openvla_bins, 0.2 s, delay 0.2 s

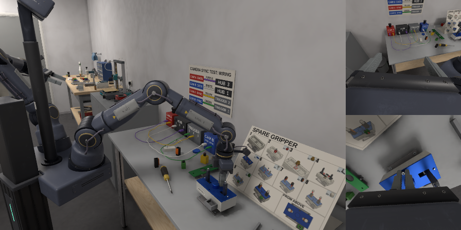R 203 280 929, -2 95 30, 4 30 -95, 8. L -677 -207 1357, 87 35 34, 22 35 -91, 110. Base. Camera 1497, 0 -95 -30

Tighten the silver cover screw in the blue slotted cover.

128 128 128 128 128 128 53 128 128 128 128 128 128 255 128 128 128
